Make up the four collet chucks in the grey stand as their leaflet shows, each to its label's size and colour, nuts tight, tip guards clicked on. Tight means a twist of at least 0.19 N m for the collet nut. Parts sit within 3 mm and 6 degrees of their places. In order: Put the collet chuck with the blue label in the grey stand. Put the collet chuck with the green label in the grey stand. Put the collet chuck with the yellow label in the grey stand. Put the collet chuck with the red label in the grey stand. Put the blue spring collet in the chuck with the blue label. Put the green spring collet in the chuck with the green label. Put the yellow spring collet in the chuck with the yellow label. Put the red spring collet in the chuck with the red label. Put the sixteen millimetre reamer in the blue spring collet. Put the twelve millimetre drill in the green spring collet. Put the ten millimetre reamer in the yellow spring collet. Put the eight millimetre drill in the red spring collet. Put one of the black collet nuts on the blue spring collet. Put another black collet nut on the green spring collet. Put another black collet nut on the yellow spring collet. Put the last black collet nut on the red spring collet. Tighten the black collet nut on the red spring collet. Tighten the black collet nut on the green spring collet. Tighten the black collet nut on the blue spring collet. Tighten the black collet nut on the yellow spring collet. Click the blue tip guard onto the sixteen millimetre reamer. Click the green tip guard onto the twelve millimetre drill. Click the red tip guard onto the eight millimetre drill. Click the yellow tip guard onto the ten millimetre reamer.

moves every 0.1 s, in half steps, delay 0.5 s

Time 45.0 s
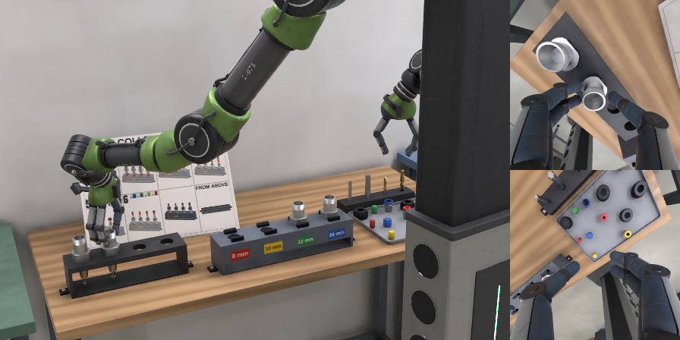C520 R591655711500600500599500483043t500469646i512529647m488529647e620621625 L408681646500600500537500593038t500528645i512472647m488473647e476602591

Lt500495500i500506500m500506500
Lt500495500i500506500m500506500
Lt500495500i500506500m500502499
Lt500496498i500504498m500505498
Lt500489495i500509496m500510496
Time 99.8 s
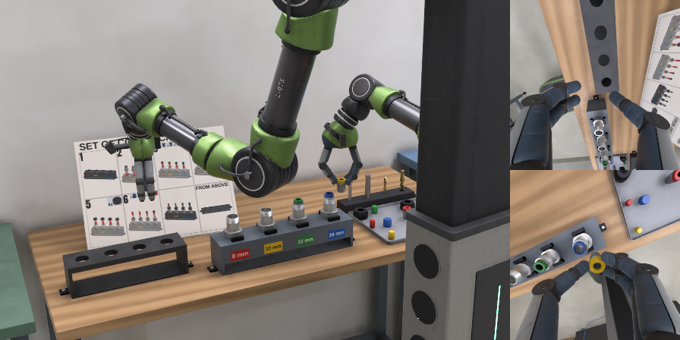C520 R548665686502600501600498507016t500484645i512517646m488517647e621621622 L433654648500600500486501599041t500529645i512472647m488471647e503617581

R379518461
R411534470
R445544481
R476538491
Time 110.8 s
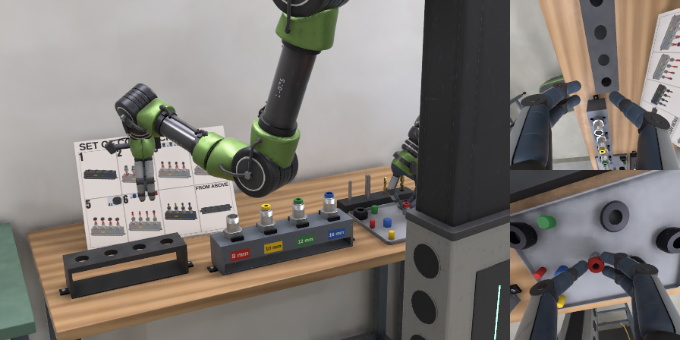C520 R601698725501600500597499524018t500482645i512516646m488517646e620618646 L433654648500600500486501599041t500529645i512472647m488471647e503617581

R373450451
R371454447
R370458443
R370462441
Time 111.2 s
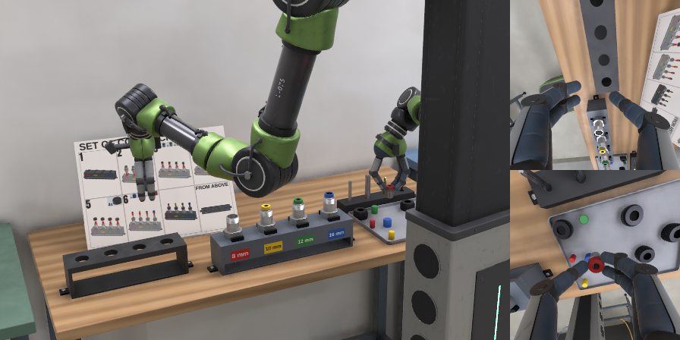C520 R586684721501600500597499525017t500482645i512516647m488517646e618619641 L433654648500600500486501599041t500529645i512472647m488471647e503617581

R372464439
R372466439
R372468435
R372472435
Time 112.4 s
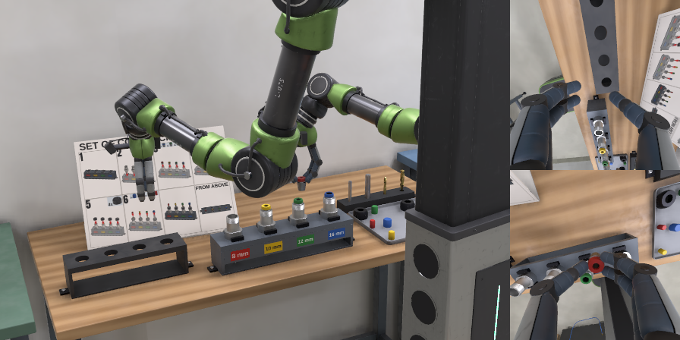C520 R524666694501600500597499525017t500482645i512516647m488516646e604618639 L433654648500600500486501599041t500529645i512472647m488471647e504617581

R390502415
R400512417
R426526432
R455534451
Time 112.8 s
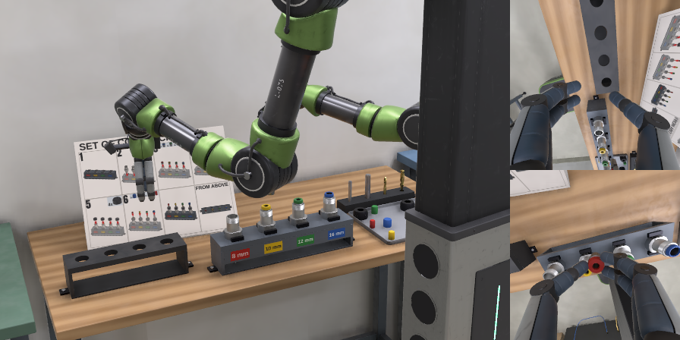C520 R503664681501600500597499525017t500482645i512516647m488516646e594616640 L433654648501600500486501599041t500529645i512472647m488471647e504617581

R481530474
Ri500494498m500497499
hold
R502498500500500502500
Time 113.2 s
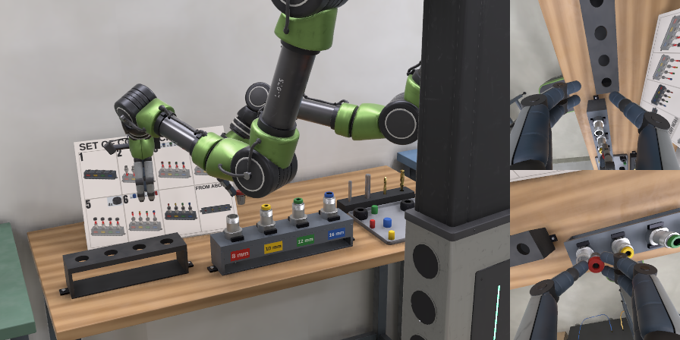C520 R485665668501600500597499525017t500482645i512516647m488516646e583612639 L433654648501600500486501599041t500529645i512472647m488471647e504617581

hold
hold
hold
R504498498
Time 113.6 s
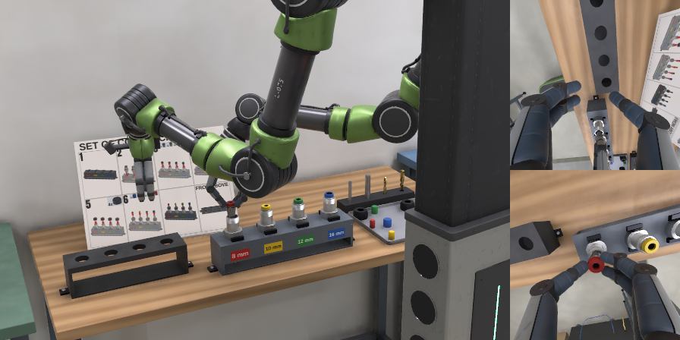C520 R481669663501600500597499524017t500482645i512516647m488516646e579610638 L433654648501600500486500599041t500529645i512472647m488471647e504617581

R506498500
hold
hold
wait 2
R504498498
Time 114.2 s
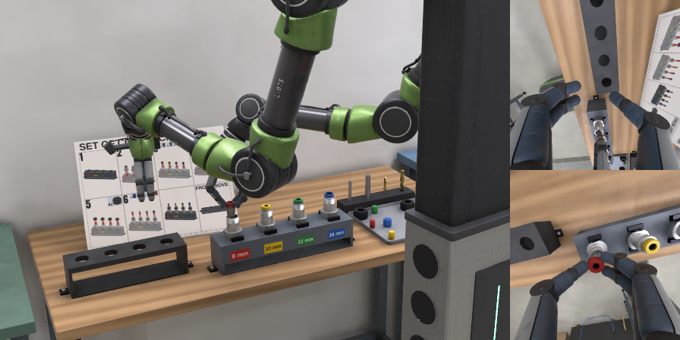C520 R481669663500600500597500524017t500482645i512516647m488516646e579610638 L433654648501600500486500599041t500529645i512472647m488471647e504617581

R506500496
R508504494
R506508494
R506510496
R504510498
R504510500
R502510500
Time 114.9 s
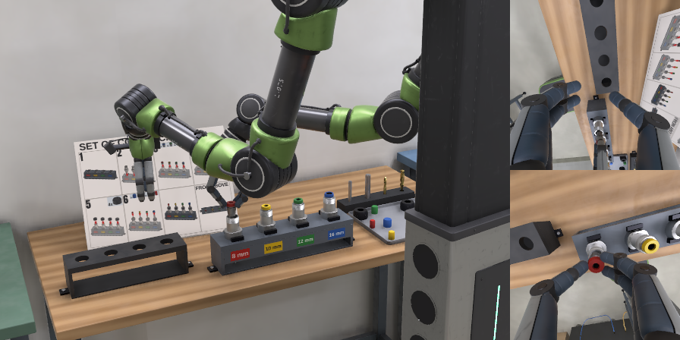C520 R481669663500600500597500524017t500482645i512516647m488516646e580611637 L433654648501600500486500599041t500529645i512472647m488471647e504617581

R502512500
R502512500
R504512500
R504510500
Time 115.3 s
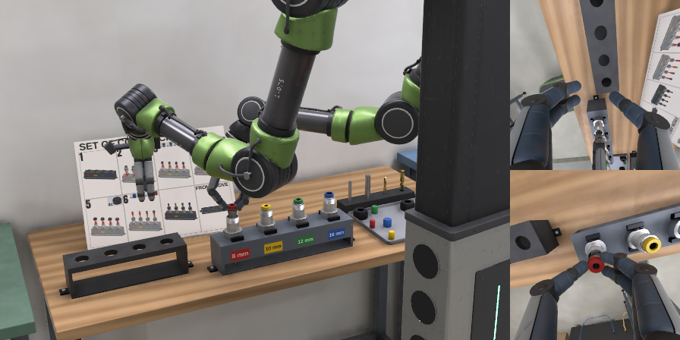C520 R482671663501600500597499525017t500482645i512516647m488516646e580611637 L433654648501600500486500599041t500529645i512472647m488471647e504617581

R504508500
hold
hold
R502498498
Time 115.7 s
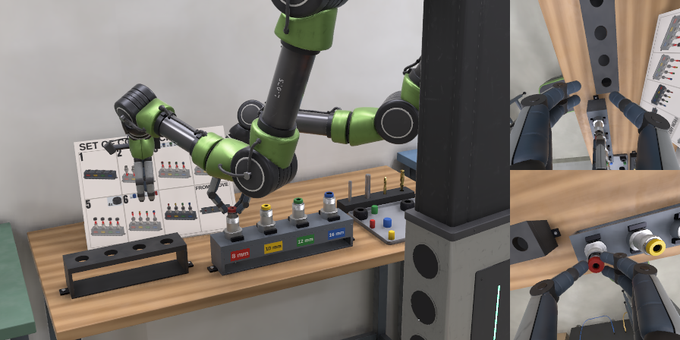C520 R482673663501600500597499525017t500482645i512516647m488516646e580611637 L433654648501600500486500599041t500529645i512472647m488471647e504617581

R502498498
hold
Rt500504499i500496498m500498500
Rt500501500i500498500m500499500
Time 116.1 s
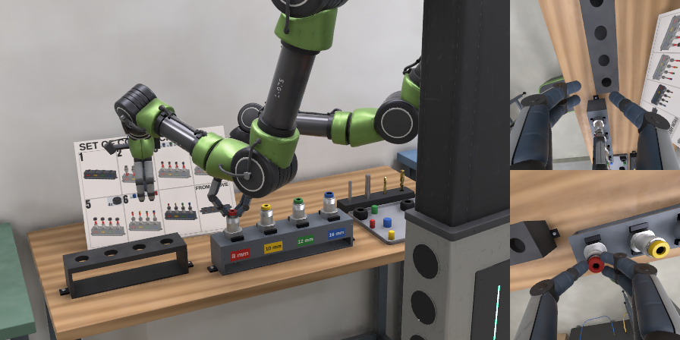C520 R482675663500600500597500524017t500482645i512516647m488516646e580611637 L433654648501600500486500599041t500529645i512472647m488471647e504617581

Rt500499500i500501500m500501500
Rt500498500i500502500m500502500
Rt500497500i500504500m500503500
Rt500496500i500505500m500505500
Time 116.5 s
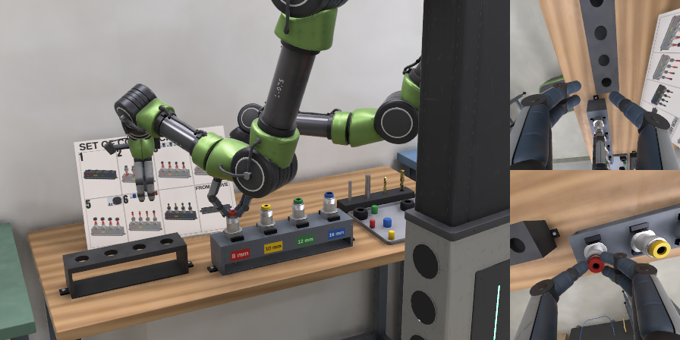C520 R482675663500600500597500524017t500482645i512516647m488516646e580611637 L433654648501600500486500599041t500529645i512472647m488471647e504617581

Rt500495500i500507500m500505500
Ri500505500m500504500
Rt500497500m500503500
hold
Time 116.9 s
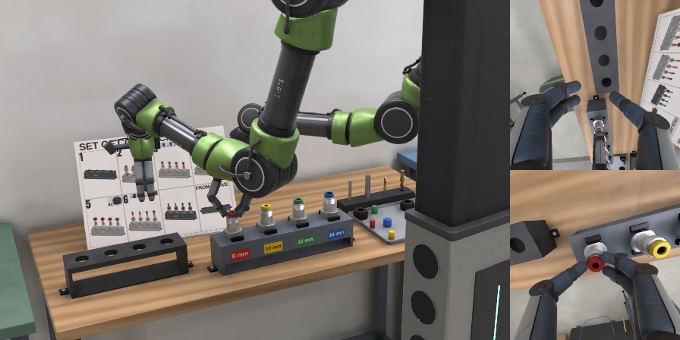C520 R482675663500600500597500524020t500481645i512517647m488518646e580611637 L433654648501600500486500599041t500529645i512472647m488471647e504617581

hold
R504496500
R504492500
R506474502
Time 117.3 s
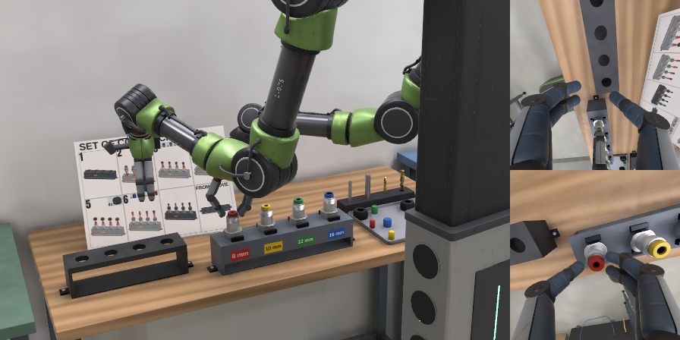C520 R482675663500600500597500524031t500475645i512524647m488523646e580611637 L433654648501600500486500599041t500529645i512472647m488471647e504617581

R512458508
R535450529
R561456552
R588466576
R602476591
R609484597
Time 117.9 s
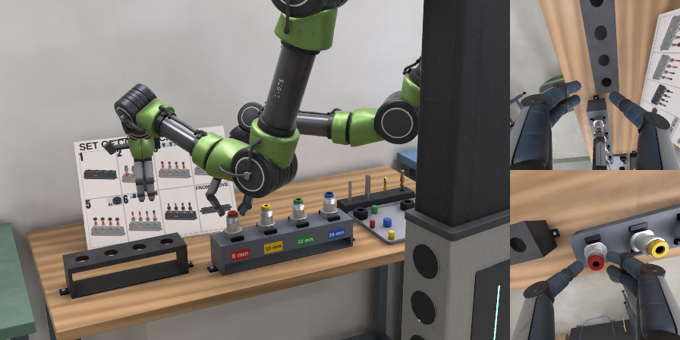C520 R482674663500600500597500525033t500474645i512524647m488524646e580611637 L433654648501600500486500599041t500529645i512472647m488471647e504617581

R611490599500500500500
R611494599500502500500
R611498599500504500500
R613500599500506500500
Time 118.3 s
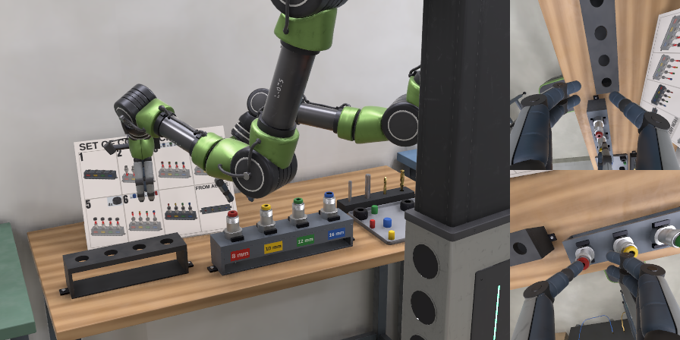C520 R489667670500600500597500525033t500474645i512524647m488524646e585613638 L433654648501600500486500599041t500529645i512472647m488471647e504617581

R613502599
R613504599500506500500
R613506599502506498500
R611508599502506498500
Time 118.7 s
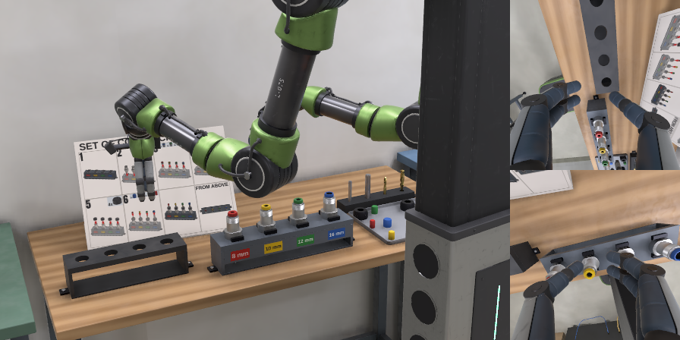C520 R506665686500600500597500524033t500474645i512524647m488524646e594616641 L433654648501600500486500599041t500529645i512472647m488471647e504617581

R611510599502506498500
R611512599500506500500
R611514599500506500500
R611516599500506500500
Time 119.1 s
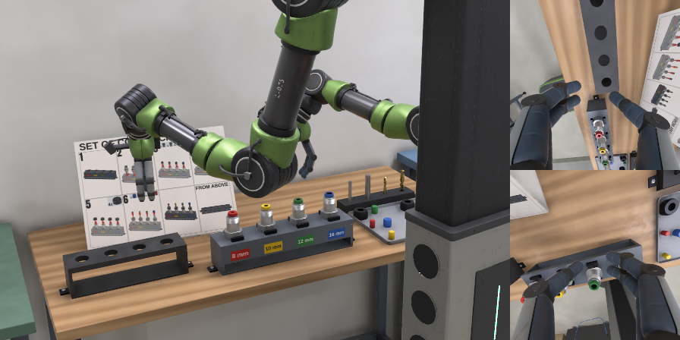C520 R524665702499600500598501522033t500474645i512524647m488524646e601617644 L433654648501600500486500599041t500529645i512472647m488471647e504617581

R611518599500506500500
R611522599502506498500
R609528597502508498500
R604536593
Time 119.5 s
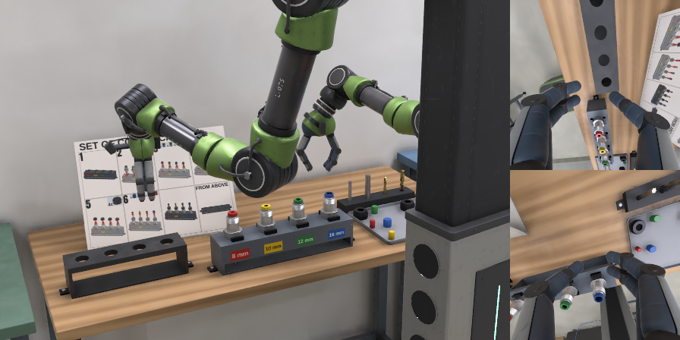C520 R542667719499600500598501518033t500474645i512524647m488524646e605616648 L433654648501600500486500599041t500529645i512472647m488471647e504617581

R598544585500506500500
R576554566500504500500
R551556543
R527542519
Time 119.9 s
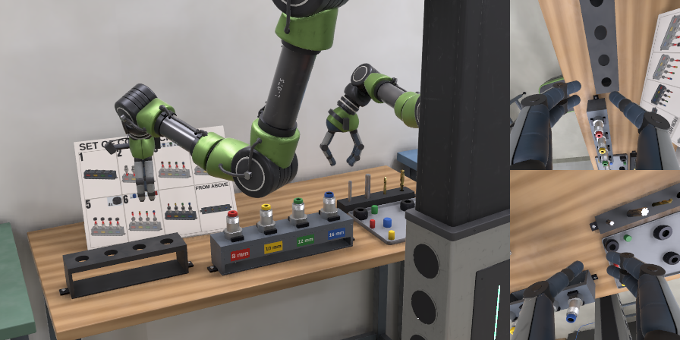C520 R559670735499600499599501515033t500474645i512524647m488524646e608614657 L433654648501600500486500599041t500529645i512472647m488471647e504617581

R510522506
hold
hold
hold
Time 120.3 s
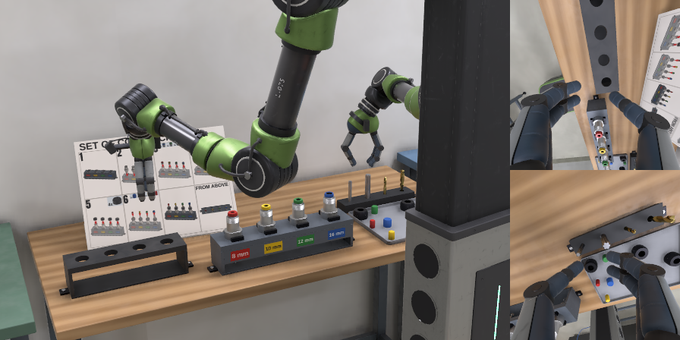C520 R575677750499600499599501511033t500474645i512524647m488524646e611609669 L433654648501600500486500599041t500529645i512472647m488471647e504617581

hold
hold
hold
R500500498
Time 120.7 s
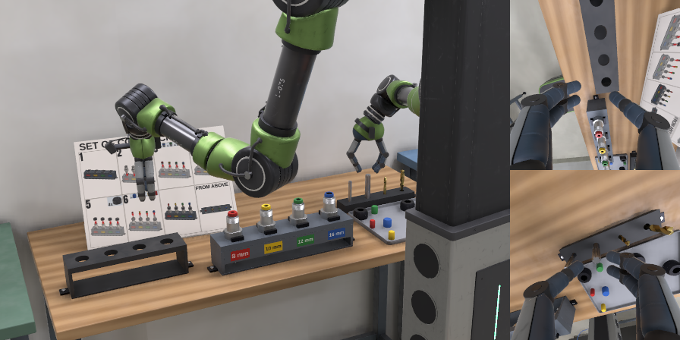C520 R578683753499600499599501511033t500474645i512524647m488524646e612606672 L433654648500600500486501599041t500529645i512472647m488471647e504617581

hold
hold
R500498498
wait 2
R500512498t500504500i500494500m500495500
R502526498
R502534498502500498500t500504500
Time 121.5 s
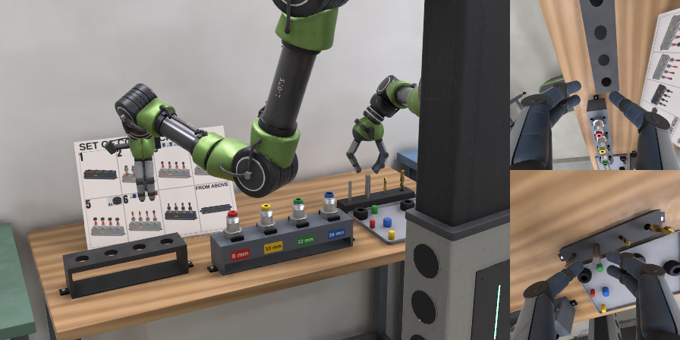C520 R577683753499600500599501511033t500474645i512524647m488524646e612606672 L433654648500600500486501599041t500529645i512472647m488471647e504617581

R502534498t500501500i500498499m500499500
R500522498t500504499i500496499m500497499
Rt500501500i500499500m500499500
Rt500503499i500497499m500497499
Rt500500501i500501501m500500501
Rt500502500i500499500m500499500
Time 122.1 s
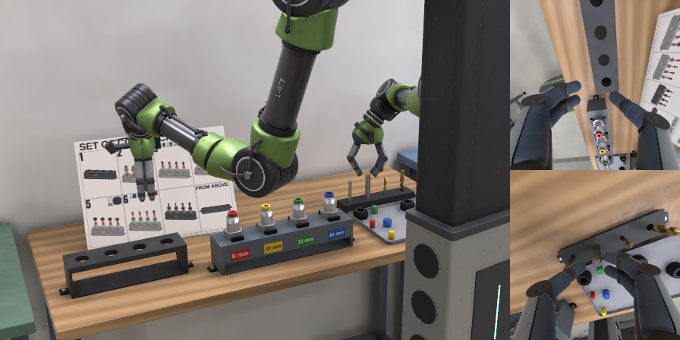C520 R578686753500600500599501511025t500478645i512519647m488520646e611606673 L433654648500600500486500599041t500529645i512472647m488471647e504617581

Rt500505499i500497499m500497499
Rt500504500i500495500m500495500
Rt500503501
Rt500502501i500497501m500497501
R502498498t500504500i500496500m500496500
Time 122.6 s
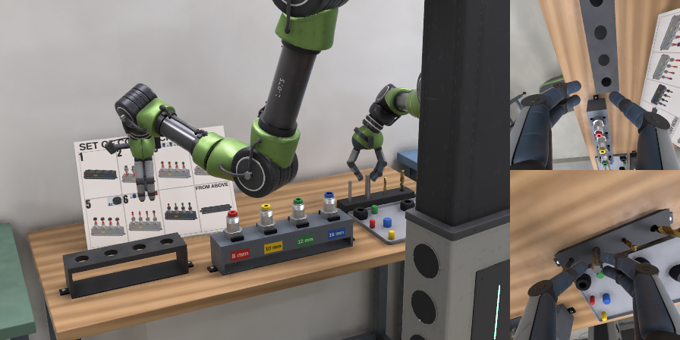C520 R577689753500600500599500511020t500481645i512517646m488518646e611605674 L433654648500600500486501599041t500529645i512472647m488471647e504617581

Rt500505500i500495500m500495500
Rt500502500i500495500m500495500
Ri500499499m500498499
Rt500505497i500497498m500497498
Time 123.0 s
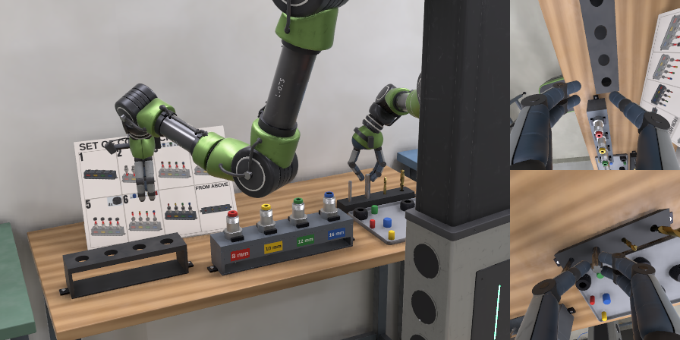C520 R577689753500600500599500511012t500485645i512513647m488514646e611605674 L433654648501600500486501599041t500529645i512472647m488471647e504617581

Rt500507497i500496498m500496498
hold
Rt500506498i500495498m500494498
hold
R500496498
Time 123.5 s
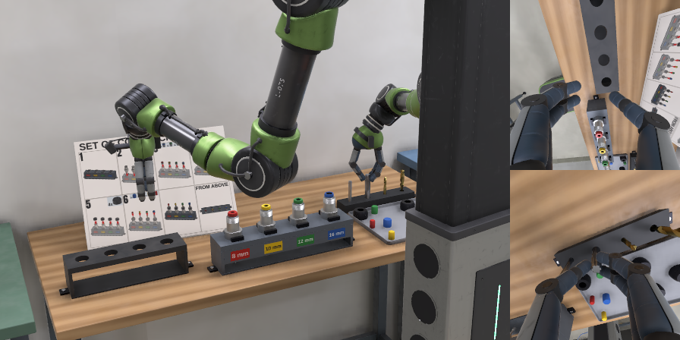C520 R578689753500600501599500511007t500486646i512510647m488512647e611605674 L433654648500600500486500599041t500529645i512472647m488471647e504617581

R500482498
R500466498
R500450496500500498500
R500438494
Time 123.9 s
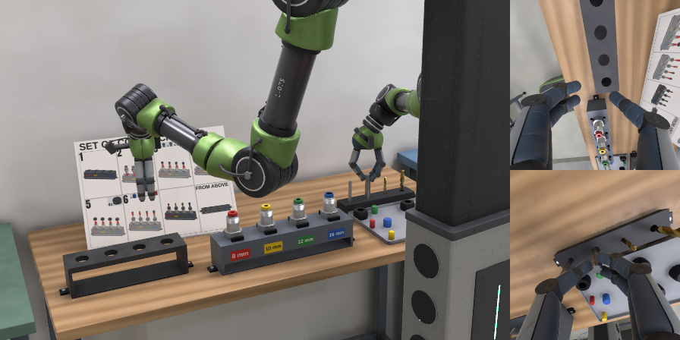C520 R578689753500600500599500511006t500488645i512510647m488512647e611605674 L433654648501600500486501599041t500529645i512472647m488471647e504617581

R491420480
R483402464500500498500
R468396439
R456398415
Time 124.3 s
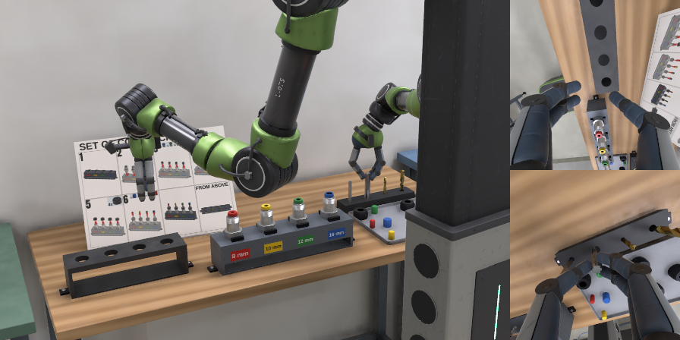C520 R577688753500600500599500511006t500488645i512510646m488512647e611606673 L433654648500600500486501599041t500529645i512472647m488471647e504617581

R447410395500500498500
R439420386
R437430380498500498500
R435438378498500498500
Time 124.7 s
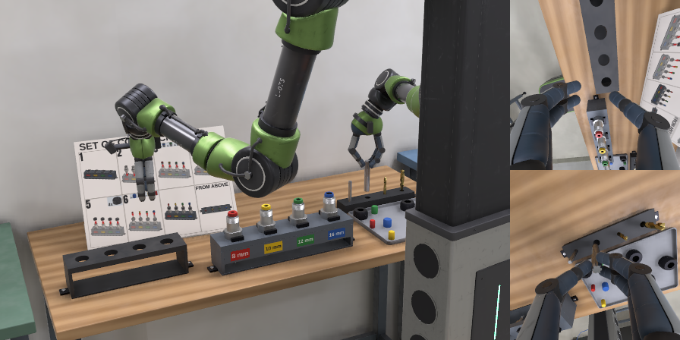C520 R576676751501600501599499511006t500488645i512510646m488512647e611609668 L433654648500600499486501599041t500529645i512472647m488471647e504617581

R433446376
R433454374498500498500
R433460372
R433468370
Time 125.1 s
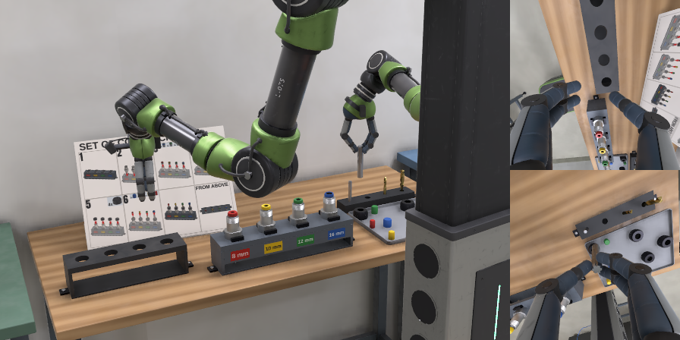C520 R569661736502600502599498511006t500488645i512510646m488512647e611615655 L433654648501600500486501599041t500529645i512472647m488471647e504617581

R435480376500500500500
R441494386
R456514415
R473528445
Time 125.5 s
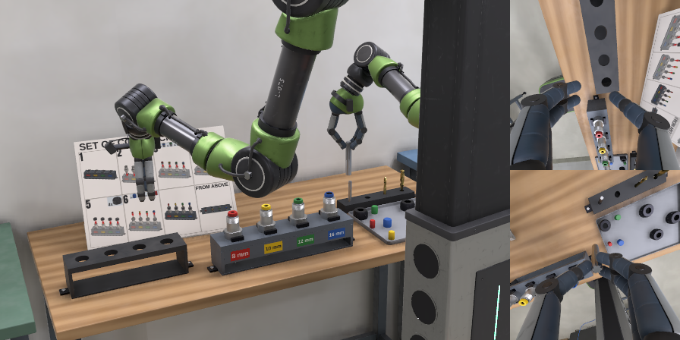C520 R558652716504600501599496511006t500488645i512510646m488511647e610618643 L433654648501600500486501599041t500529645i512472647m488471647e504617581

R487528472
hold
hold
hold
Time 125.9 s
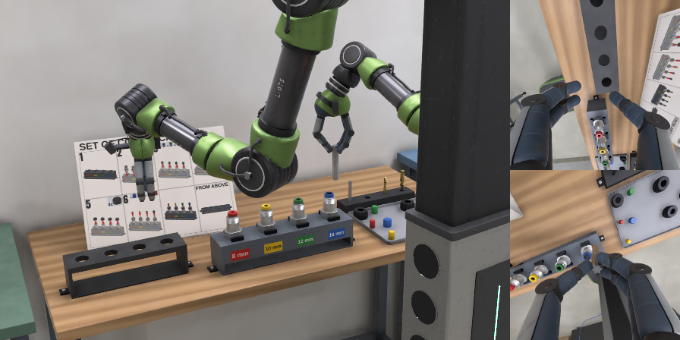C520 R547648696505600501599495511006t500488645i512510646m488511647e612620633 L433654648501600500486501599041t500529645i512472647m488471647e503617581

hold
hold
hold
hold
